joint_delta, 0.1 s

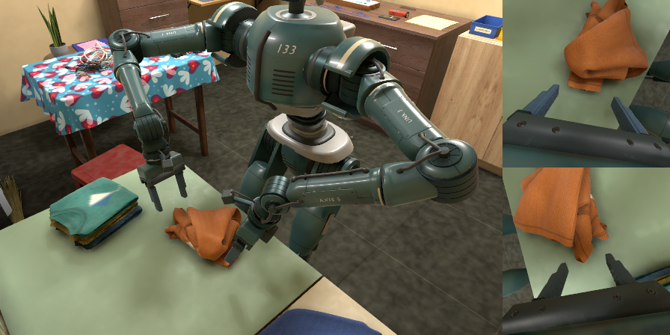R joints 88 31 -111 104 -92 55 -21, 422 -57 64, 1 25 -97, 100 4 2, 70. L joints 86 64 -114 122 79 -44 -13, 378 187 63, 14 -39 -91, -95 -32 -1, 97. Torso joints 393. Base. Camera 747 640 738, -53 -59 -61, -75 67 -1

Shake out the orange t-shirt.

R498501499503495497510500 L497498499497501502493500 B500500500
